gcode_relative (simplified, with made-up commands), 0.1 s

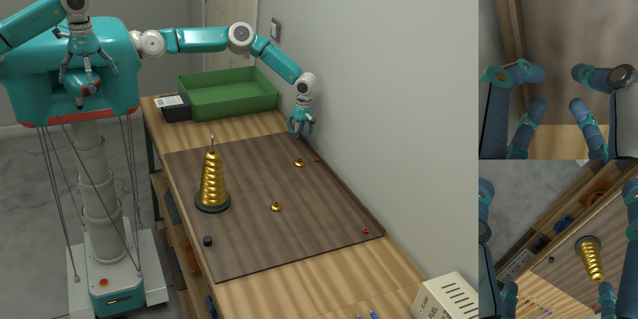R 349 51 454, 0 0 -100, 0 100 0, 126, tips 0 -73 123, 72 0 123, 0 72 123, -72 0 123. L 260 786 73, 0 0 -100, 72 -69 0, 36, tips 0 25 123, 24 0 123, 0 -24 123, -24 0 123. Base. Camera 1518 53 998, -75 29 -60, 34 94 3

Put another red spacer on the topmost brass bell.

M100 (base) 18.3 0.0 0.0
